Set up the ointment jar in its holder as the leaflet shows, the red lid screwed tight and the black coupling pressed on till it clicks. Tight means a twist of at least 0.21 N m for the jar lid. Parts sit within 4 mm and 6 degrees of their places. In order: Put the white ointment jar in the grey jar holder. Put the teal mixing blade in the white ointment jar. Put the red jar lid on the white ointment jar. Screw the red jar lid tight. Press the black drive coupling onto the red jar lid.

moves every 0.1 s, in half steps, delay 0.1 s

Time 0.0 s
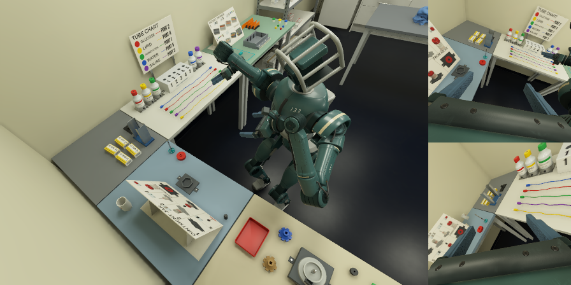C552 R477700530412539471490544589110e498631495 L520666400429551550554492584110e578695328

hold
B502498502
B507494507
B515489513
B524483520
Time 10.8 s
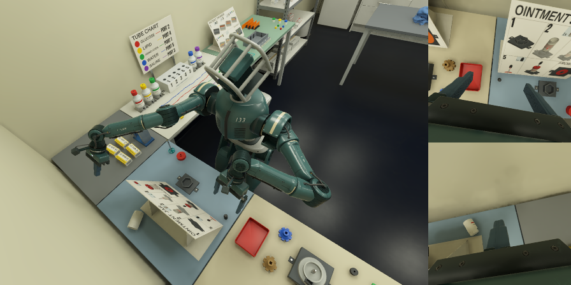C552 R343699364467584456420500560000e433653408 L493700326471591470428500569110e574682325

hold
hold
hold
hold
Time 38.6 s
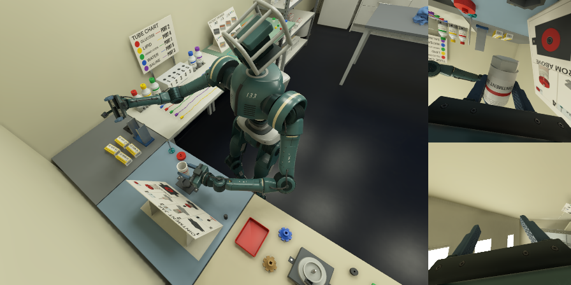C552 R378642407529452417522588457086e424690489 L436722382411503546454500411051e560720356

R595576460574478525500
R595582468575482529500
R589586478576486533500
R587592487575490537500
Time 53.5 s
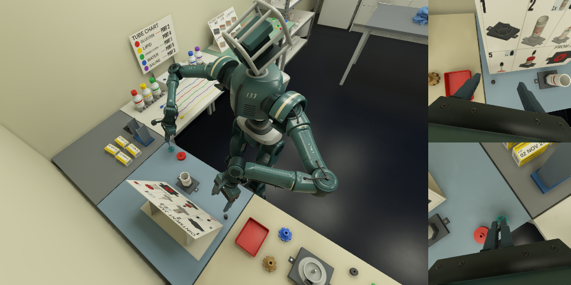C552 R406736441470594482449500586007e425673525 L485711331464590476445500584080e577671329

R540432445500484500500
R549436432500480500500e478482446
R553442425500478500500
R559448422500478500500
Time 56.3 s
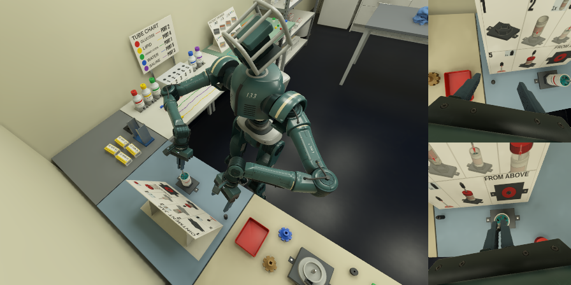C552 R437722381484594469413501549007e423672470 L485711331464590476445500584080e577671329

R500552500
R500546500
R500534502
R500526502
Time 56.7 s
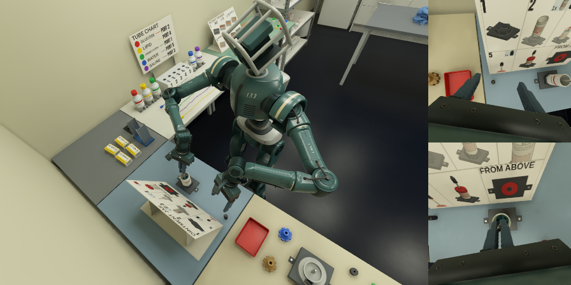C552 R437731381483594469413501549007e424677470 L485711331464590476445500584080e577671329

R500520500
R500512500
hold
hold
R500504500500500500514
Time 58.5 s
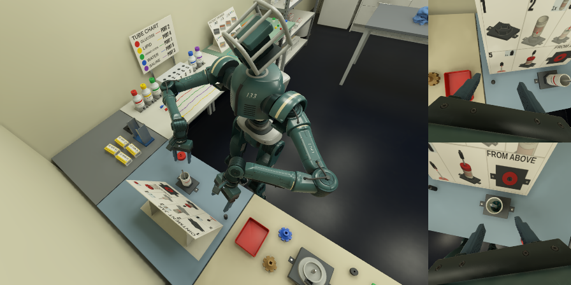C552 R437724396494596473402500519069e420672483 L485711331464590476445500584080e577671329

R479534573519428501500
R477540574517430504500
R475550574518428506500
R473556573516428508500
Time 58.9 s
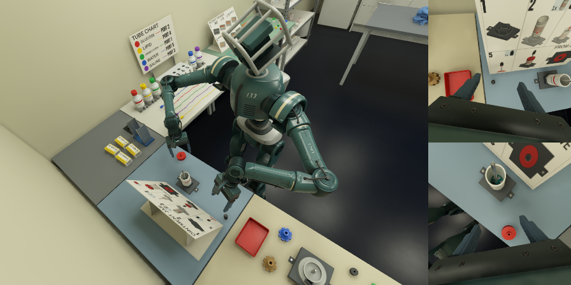C552 R433730411505599485405499467084e419672494 L485711331464590476445500584080e577671329

R472560569515430509500e502502533
R473560564513434511500
R478550551511448510500
R488536534508464506500
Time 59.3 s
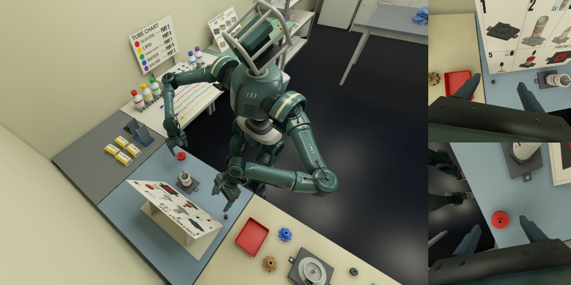C552 R427743426503600497433499425084e419673501 L485711331464590476445500584080e577671329

R494518516503482503500
R498504507
hold
hold
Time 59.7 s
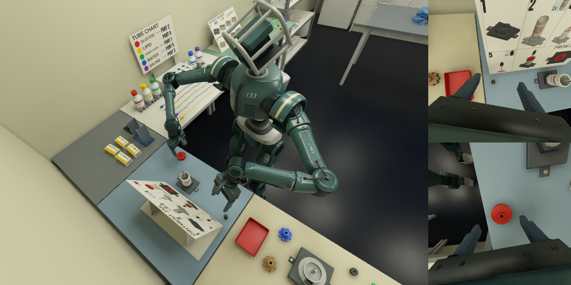C552 R425747430500600500447500415084e419674504 L485711331464590476445500584080e577671329

R500500498
hold
hold
hold
R498514500
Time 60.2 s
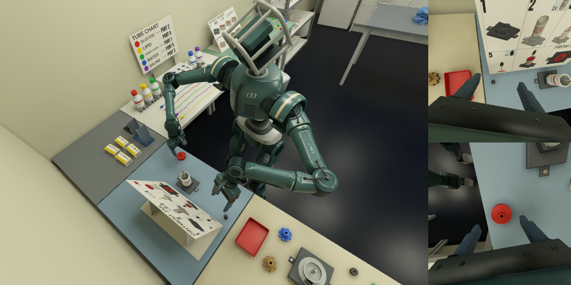C552 R425747430500600500446500416084e419674504 L485711331464590476445500584080e577671329

R496528499
R495544497
R493550498
R496550499
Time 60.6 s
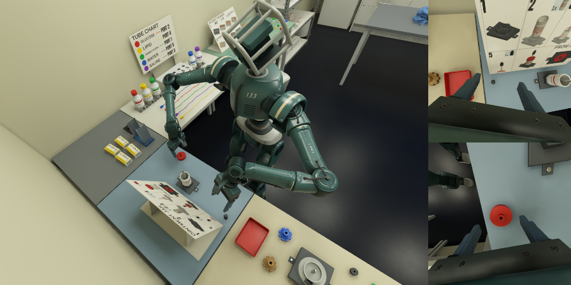C552 R424752430500600500446500416084e420676503 L485711331464590476445500584080e577671329

R498544500500500500470
R500536500
R500528500
R500516498
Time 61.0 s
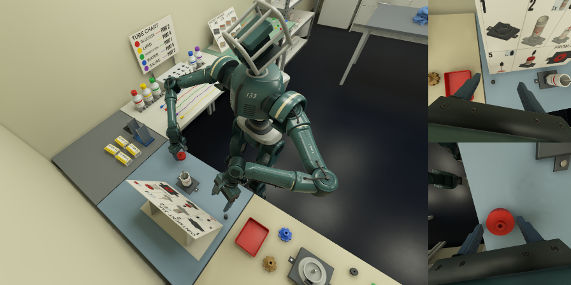C552 R424762430500600500446500416068e421681501 L485711331464590476445500584080e577671329

R500506500
hold
R500504500500500500494
hold
hold
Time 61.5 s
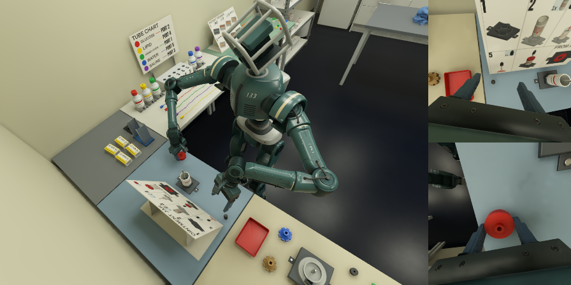C552 R424763430500600500446500416059e421681500 L485711331464590476445500584080e577671329

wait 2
R500488500
R501468496500498500500
R502442485500490500500
R508428473500482500500
R510422456500472500500
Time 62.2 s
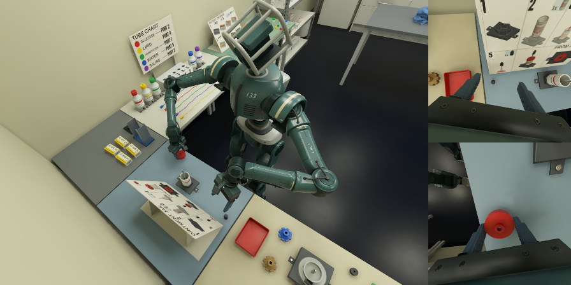C552 R424757429500600500449500414059e420679500 L485711331464590476445500584080e577671329

R512420441500462500500
R515424435502456500500
R516424432500454500500
R518426432500450500500
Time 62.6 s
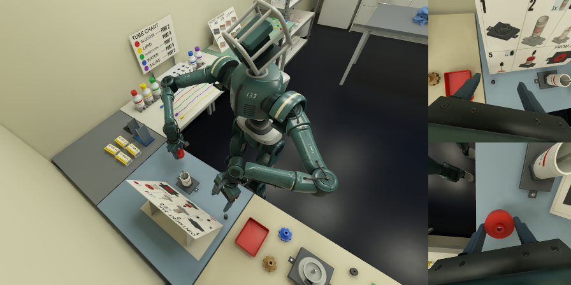C552 R427741418500600500473500404059e419673492 L485711331464590476445500584080e577671329

R520430429500446500500
R520434423500438500500
R519440419500432500500
R518448415500424500500
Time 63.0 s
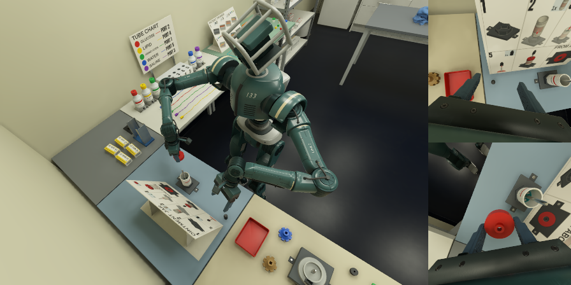C552 R431726403500600500512500401059e420666478 L485711331464590476445500584080e577671329

R513462412500420502500
R509478411500418502500
R505490419500424500500
R499500438500442500500
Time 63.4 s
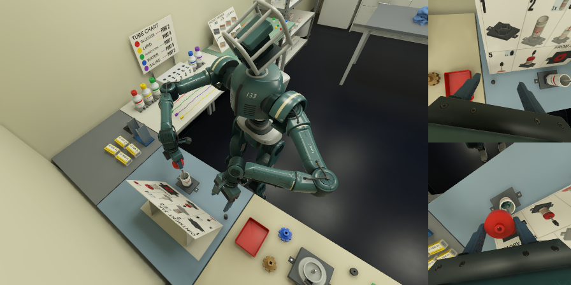C552 R434717384500600500564500423059e426662459 L485711331464590476445500584080e577671329

R496502460498462500500
R498502482499482502500
hold
hold
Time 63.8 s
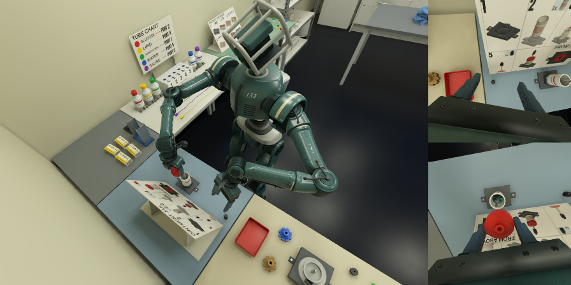C552 R434717375500600500584500446059e432662451 L485711331464590476445500584080e577671329

hold
hold
R507510511500500498500
R514522521
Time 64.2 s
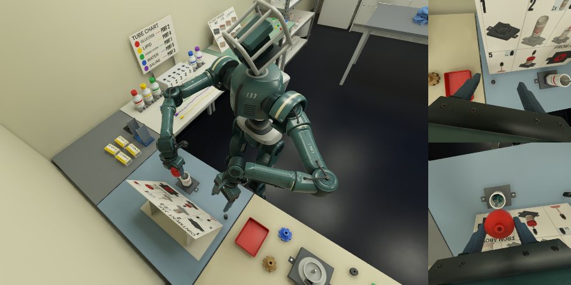C552 R434717375500600500584500446059e432662451 L485711331464590476445500584080e577671329

R518532531500500498500
R518538531500500498500
R511538520500500498500
R504534507
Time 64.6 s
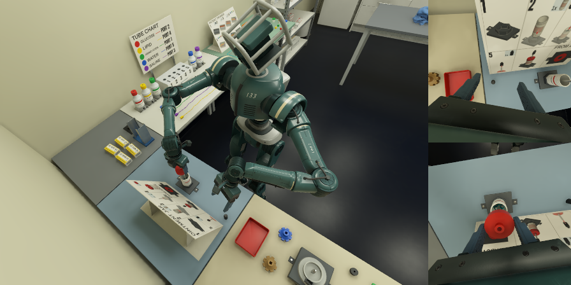C552 R438724381501600499584499446059e429665456 L485711331464590476445500584080e577671329

R500528500
R500526500
R500530500
R500536500
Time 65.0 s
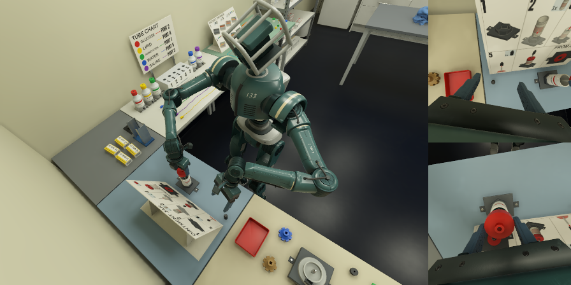C552 R438731381502600499584498446059e429668457 L485711331464590476445500584080e577671329

R500538500
R502534500
R500520498
hold
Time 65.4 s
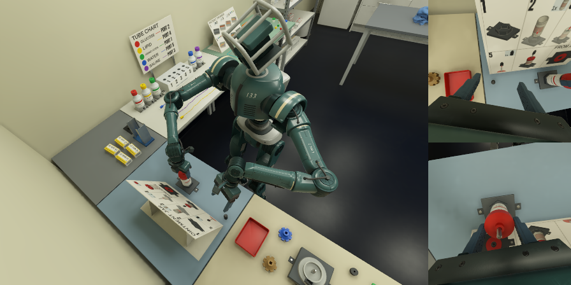C552 R438738381502600499584498446059e429672456 L485711331464590476445500584080e577671329

hold
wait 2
R500504500
R500508500
R500512500
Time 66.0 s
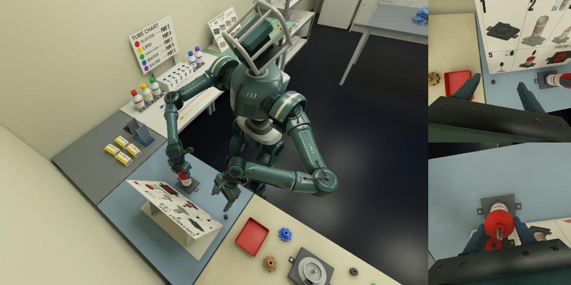C552 R438738381501600499584498446059e430673456 L485711331464590476445500584080e577671329

R500514500
R500516500
R500516502
hold
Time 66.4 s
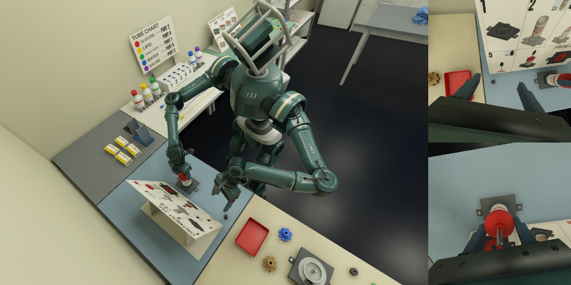C552 R438741381501600499584498446059e430674456 L485711331464590476445500584080e577671329

R500506500500504500500
R500506500500532500500
R498506500500564500500
R498506500500590498500
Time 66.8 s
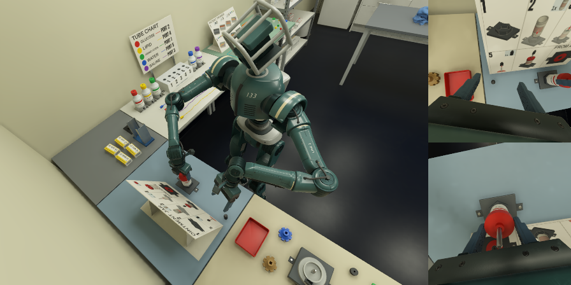C552 R438742381501600499580499439059e430675456 L485711331464590476445500584080e577671329

R496506499498606499500
R498506500498612500500
R496506501498614500500
R496506499498614499500
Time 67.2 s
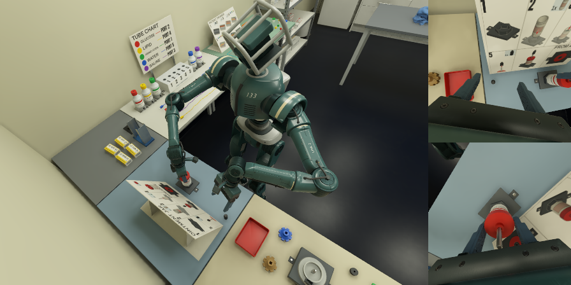C552 R437742381500600499521499402059e430675456 L485711331464590476445500584080e577671329

R496506499498616499500
R496506499496614501500
R494506501497614503500e497502505
R494506501497616503500
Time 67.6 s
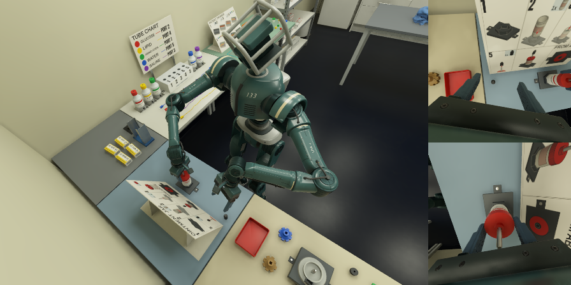C552 R437742382500600500443500418059e430677456 L485711331464590476445500584080e577671329

R492506502497616503500
R492506502497614503500
R492506502499614502500
R493506504499616504500
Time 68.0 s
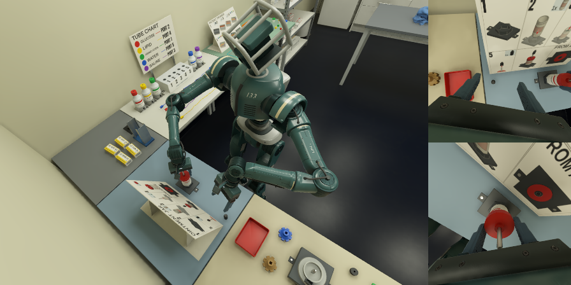C552 R438742382500600500401500485059e430678457 L485711331464590476445500584080e577671329

R493506504501616504500
R493506506501616504500
R493506506501616504500
R495506505503614503500
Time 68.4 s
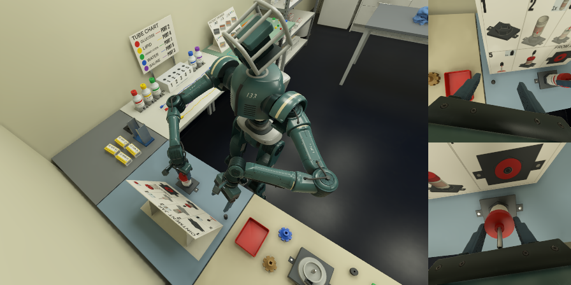C552 R438742382500600500422500562059e431680457 L485711331464590476445500584080e577671329

R495506505502616501500
R496506507502614501500
R498506507502614501500
R499508504502616500500
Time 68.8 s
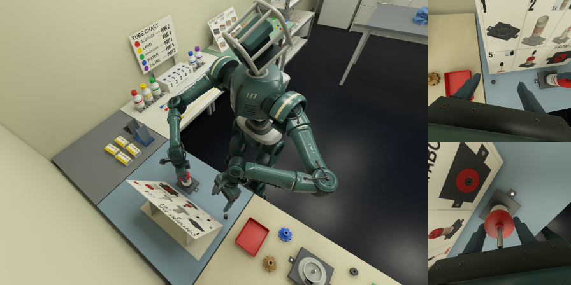C552 R438742382500600500492500600059e431682457 L485711331464590476445500584080e577671329

R499508504504614499500
R499508504504596499500
R499508504502574500500
R499506504502544500500
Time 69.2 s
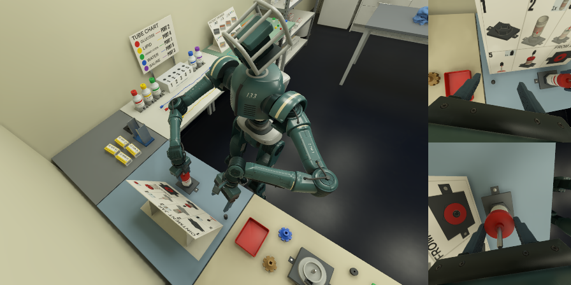C552 R438742381501600500564499577059e432684457 L485711331464590476445500584080e577671329

hold
hold
hold
R499506504502502500513
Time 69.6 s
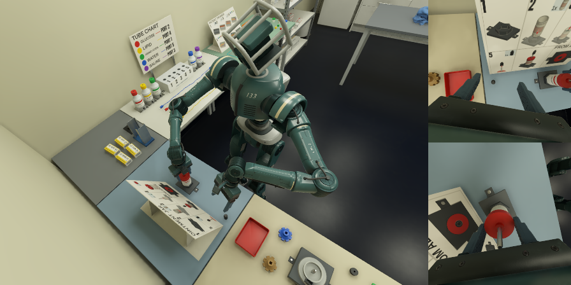C552 R438742381501600500577499564059e433685457 L485711331464590476445500584080e577671329

hold
hold
hold
R500500500500482500500
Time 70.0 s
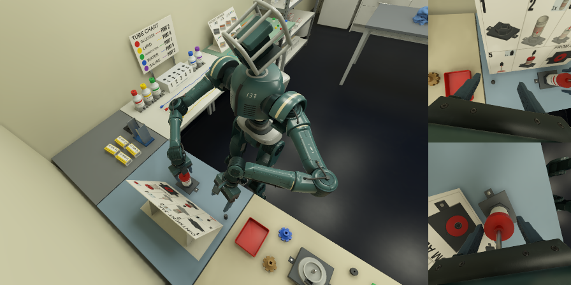C552 R438743382501600501578499563072e433685457 L485711331464590476445500584080e577671329

R500500502500452500500
R499500502500422500500
R498500500502402500500
R498500500502392501500
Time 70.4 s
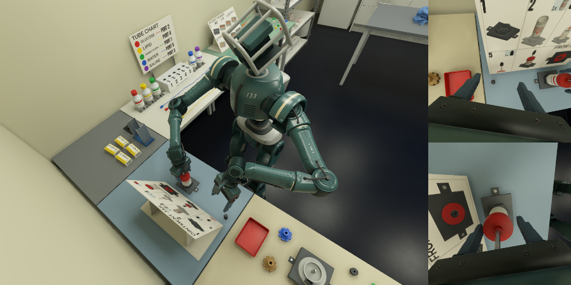C552 R438743382501600501547499588072e432684457 L485711331464590476445500584080e577671329

R498500500500388500500
R496500501500388500500
R496498501500388500500
R500500498502388500500
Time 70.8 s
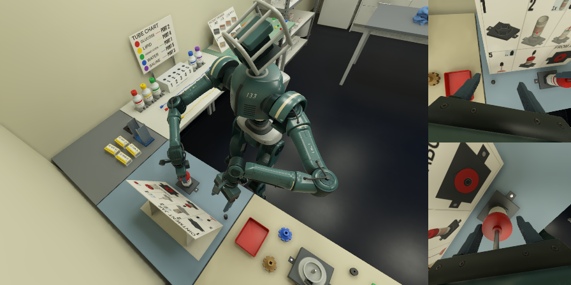C552 R437743382499600501468499595072e431682457 L485711331464590476445500584080e577671329

R498500499502388500500
R498500499500388500500
R498498499500386500500
R500500498500388502500
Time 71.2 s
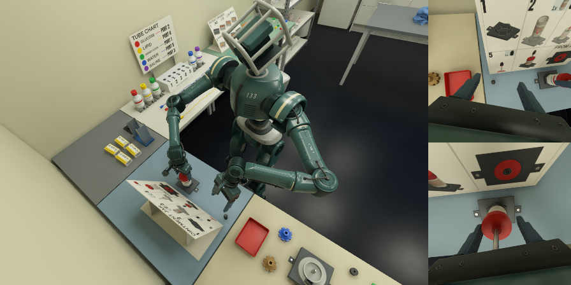C552 R437743382499600500409499542072e431679457 L485711331464590476445500584080e577671329

R499500496500388500500
R500500498500388500500
R500500498502388500500
R501500498502388500500
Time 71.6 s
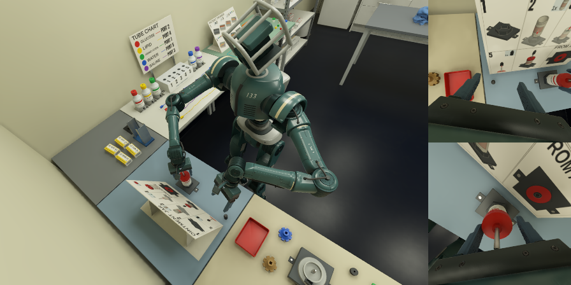C552 R437743382499600499407498462072e430677457 L485711331464590476445500584080e577671329

R501500496500388500500
R501500498500388500500
R502500500500388502500
R501500498500388502500
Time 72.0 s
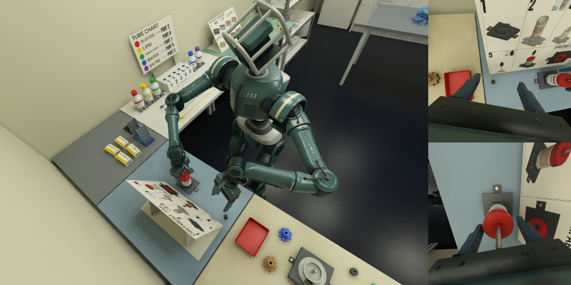C552 R437743381500600498464498407072e430676456 L485711331464590476445500584080e577671329

R502500500502388500500
R502500500502386500500
R504500499502388500500
R504500499500398500500
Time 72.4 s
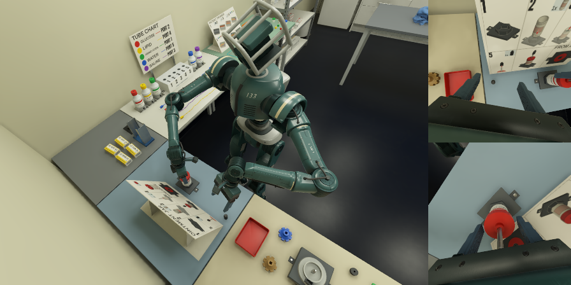C552 R437743381501600499543498410072e430675456 L485711331464590476445500584080e577671329

R502500501500414500500
R500500502500442500482
hold
R500500500500494502500
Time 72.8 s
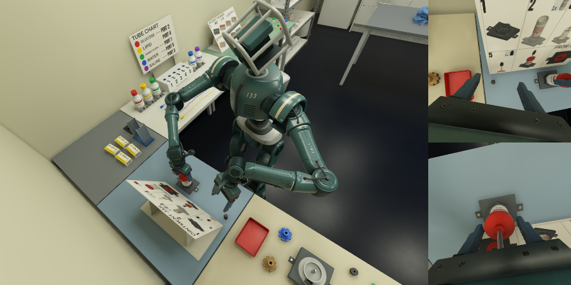C552 R438743381502600499583498445066e430674456 L485711331464590476445500584080e577671329

hold
hold
hold
R498500500500518500495
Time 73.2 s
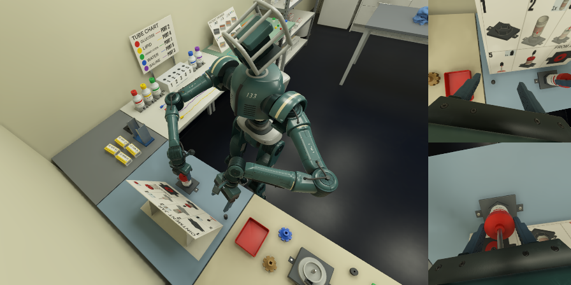C552 R438743381501600499584499445058e430674456 L485711331464590476445500584080e577671329

R498500500500548500500
R498500499500578500500
R496500499500598500500
R496500499498610500500
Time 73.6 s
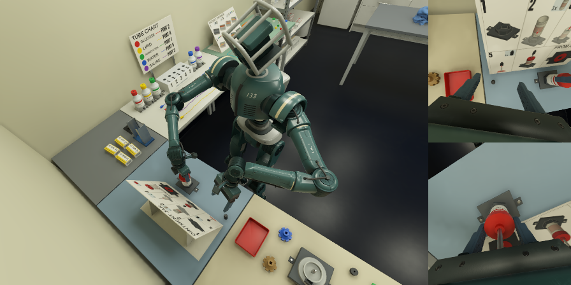C552 R438743381501600499556499417058e430674456 L485711331464590476445500584080e577671329

R496502501498614500500
R496502501498614500500
R496502501498614500500
R496502501498612500500
